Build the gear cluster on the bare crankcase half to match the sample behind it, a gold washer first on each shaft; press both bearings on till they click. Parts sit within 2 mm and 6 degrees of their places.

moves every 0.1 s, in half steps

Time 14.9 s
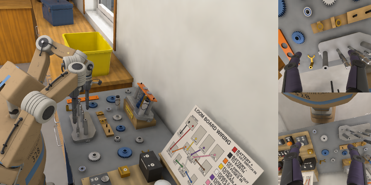C531 R439674494500600500484500599126t500426646i500574647e421632436 L436717582500600500516500401126t500575646i500426647e381636589

R497498497 L497496497
R497494497 L497494497
R497486497e507496504 L499486499e502484493
R497476497e506482506 L499474499e500468489
R496464496e501468504 L497460497e500454489
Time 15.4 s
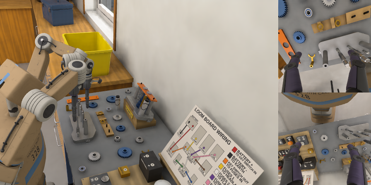C531 R439671494500600500484500599126t500426646i500574647e421630437 L436714583500600500516500401126t500575646i500426647e380632588

R496456496e500462503 L497452497e499450487
R497446497e500460503 L499444496e499446484
R499446496e500460503 L499446499e499448487
R499448496e497458503 L499448499e500448489
R497452497e497458503 L499452499e500450492
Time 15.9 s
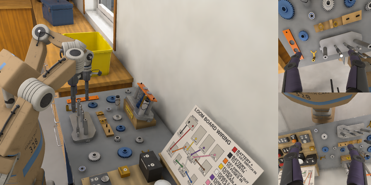C531 R439658494500600500484500599126t500426646i500574647e420619436 L436701583500600500516500401126t500575646i500426647e379619585

R497458497e497458503 L497456497e501454496
R497458497e497458503 L497456497e503456497
R499454496e497456503 L499452496e503452494
R499452496e497458503 L499452496e502452493
R499456496e497460503 L497456497e503454494
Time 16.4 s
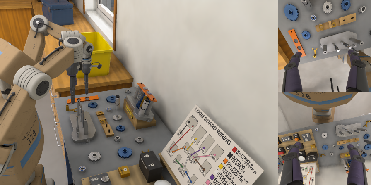C531 R439647494500600500484500599126t500426646i500574647e419607436 L436690582500600500516500401126t500575646i500426647e379606583

R497454497e499460504 L499454499e501456496
R497458497e499460504 L499456499e503456497
R497458497e499458504 L497456497e503456497
R497456497e497458503 L497454497e503456497
R497454497e499458501 L497454497e504458499
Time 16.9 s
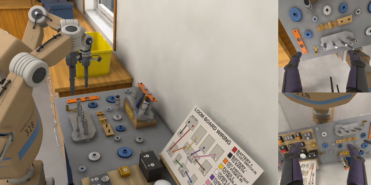C531 R439636494500600500484500599126t500426646i500574647e418596436 L436679583500600500516500401126t500575646i500426647e379595582

R499456496e500460503 L497456497e504458499
R499458496e503460503 L499456496e504458501
R499456496e503460503 L500454497e504458501
R497456497e501458504 L500456497e504458501
R497464497e500458503 L497464497e507462504
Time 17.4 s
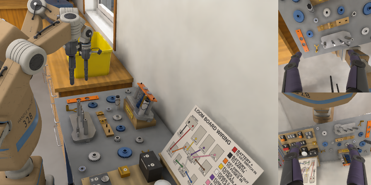C531 R439625494500600500484500599126t500426646i500574647e417585436 L436668582500600500516500401126t500575646i500426647e379584582

R496476496e500470503 L497476497e506472506
hold
hold
hold
L497494497
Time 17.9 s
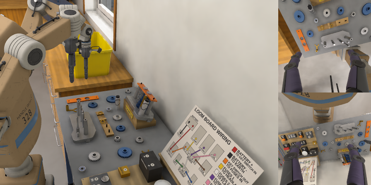C531 R439624494500600500484500599126t500426646i500574647e417580436 L436667583500600500516500401126t500575646i500426647e380580583

hold
hold
L496494499
L494492503500498497500
L490490510497496494500
R497498497 L486488517494492494500
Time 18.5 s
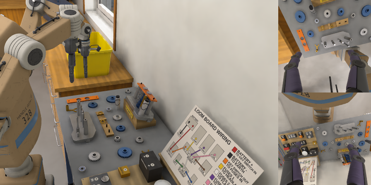C531 R439623494500600500484500599126t500426646i500574647e417580436 L435666584502600499518498402126t500575646i500426647e377580584

L480486522492490491500
L474484525492490489500e450508520
L470486526489488486500e440512521
L468488525485488484500e437520524
L467492521481488483500
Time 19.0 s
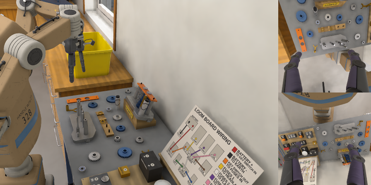C531 R439624494500600500484500599126t500426646i500574647e417580436 L429663591515598488527484405126t500575646i500426647e363584590

L467498515478490483500
L470506507475494483500
L476514498472496480500
L482520487471500478500
L492528477469502480500
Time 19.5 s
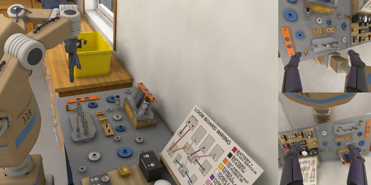C531 R439623494500600500484500599126t500426646i500574647e417580436 L423666592531589468526460412126t500575646i500426647e345600600

L503544472469502482500e477590539
L519564465472502485500e496606545
L532578455475506488500e520614547
L541580439479510493500e542604540
L548578420486516494500e563598534
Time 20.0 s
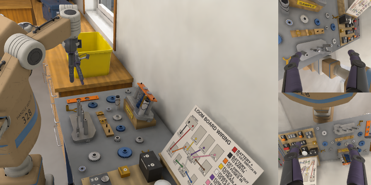C531 R439624494500600500484500599126t500426646i500574647e417580436 L431685579539573444514435425126t500575646i500426647e346626610

L548568409494522497500e582580527
L546556403500528497500
Re501504507 L540550406509532497500e600538509
L531546414517534497500e602518502
L527536430526534495500e601498495
